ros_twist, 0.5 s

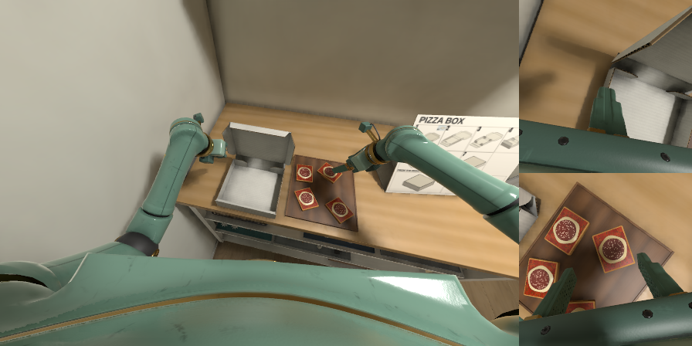R 484 -283 1007, 35 27 -90, 63 -78 2, 80. L 489 171 1023, 46 -12 -88, -7 -99 10, 0. Base. Camera 96 3 1512, 55 3 -83, 5 -100 0

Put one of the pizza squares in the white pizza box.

right_twist: {linear: {x: 0.022, y: -0.010, z: -0.086}, angular: {x: 0.00, y: 0.04, z: 0.17}}
right_gripper: {position: 0.080}
left_twist: {linear: {x: 0.107, y: 0.058, z: 0.042}, angular: {x: -0.07, y: 0.13, z: 0.11}}
left_gripper: {position: 0.000}
cmd_vel: {linear: {x: 0.000, y: 0.000}, angular: {z: 0.000}}
